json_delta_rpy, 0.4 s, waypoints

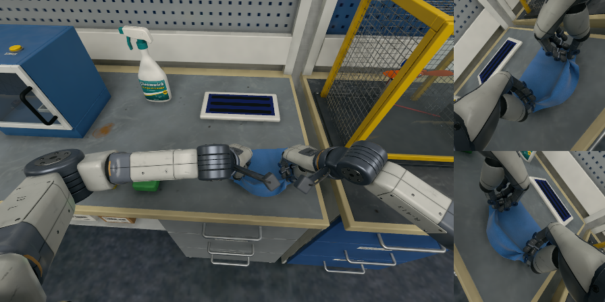R 412 -147 861, 0 1 -100, 86 50 1, 0, tips 16 43 122, 21 56 124, 4 58 124, -12 53 122, -28 56 109. L 409 -14 861, 1 -1 -100, -94 35 -1, 0, tips 16 -45 121, 22 -58 125, 4 -56 124, -12 -53 121, -28 -55 109. Camera 116 4 1337, 62 4 -78, 6 -100 0

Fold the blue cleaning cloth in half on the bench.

{"right": {"position": {"x": 8.9, "y": -1.8, "z": 17.7}, "rotation": {"roll": 1.8, "pitch": 1.1, "yaw": -3.4}, "thumb": {"thumb_x": 0.9, "thumb_y": 5.0, "thumb_z": -2.2}, "index": {"index_x": -0.3, "index_y": -4.9, "index_z": -1.8}, "middle": {"middle_x": 0.1, "middle_y": -1.6, "middle_z": -0.5}, "ring": {"ring_x": 0.0, "ring_y": 0.9, "ring_z": 0.0}, "little": {"little_x": 0.1, "little_y": 0.9, "little_z": 0.0}}, "left": {"position": {"x": 7.0, "y": 5.5, "z": 19.6}, "rotation": {"roll": -2.0, "pitch": 0.9, "yaw": 3.6}, "thumb": {"thumb_x": 0.3, "thumb_y": -5.3, "thumb_z": -2.1}, "index": {"index_x": -0.6, "index_y": 6.7, "index_z": -2.2}, "middle": {"middle_x": 0.1, "middle_y": 1.4, "middle_z": -0.7}, "ring": {"ring_x": 0.0, "ring_y": 0.1, "ring_z": 0.0}, "little": {"little_x": 0.1, "little_y": 0.0, "little_z": 0.0}}}
